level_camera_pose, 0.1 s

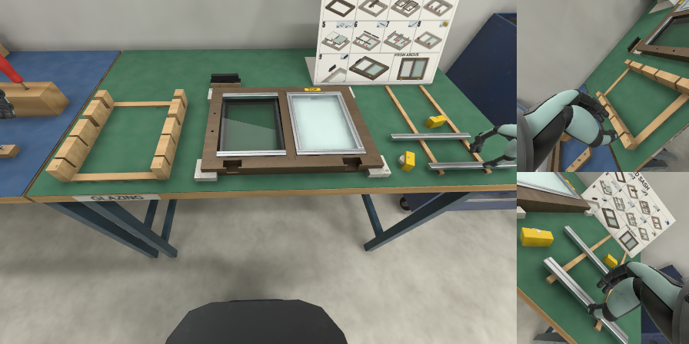R 528 380 305, -1 100 1, -6 -1 100, 30, tips 13 18 104, 18 61 105, 3 61 105. L -411 226 250, 0 100 0, 3 0 -100, 24, tips 13 -21 105, 17 -58 105, 3 -58 105. Base. Camera 430, 0 83 56, 100 -1 0
R632595326499600501494499600030t500500500i500500500m500500500 L397556313500600500503500400024t500500500i500500500m500500500 B500500500

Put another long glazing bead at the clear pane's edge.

R633597326499600501496499600030 L397557313500600500503500400024m500499500
